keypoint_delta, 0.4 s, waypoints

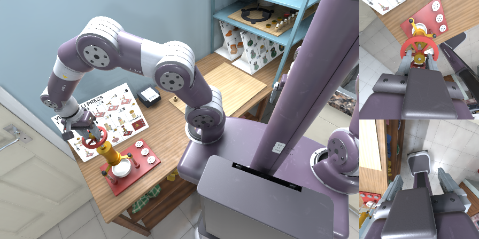R 372 636 538, 0 100 0, 90 0 -43, 94. L -416 588 402, 0 100 1, 100 0 -5, 39. Base. Camera 948, -9 79 60, 99 12 0

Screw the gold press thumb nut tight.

R501500500 L501499499501499501501500501 B500500500
